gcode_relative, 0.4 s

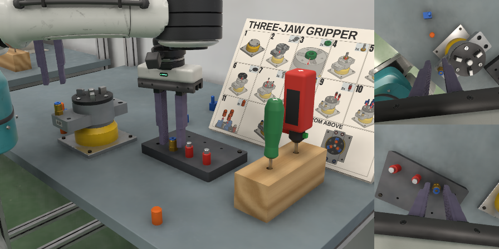R 439 -105 47, 0 -1 -100, -56 83 0, 31. L 257 128 162, 1 0 -100, 93 -37 1, 26. Base. Camera 53 -853 414, 46 81 -37, 86 -50 -3

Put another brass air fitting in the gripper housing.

T2 G91 G1 X6.7 Y25.1 Z-3.4 A0.1 B-0.3 C14.6 S29.9
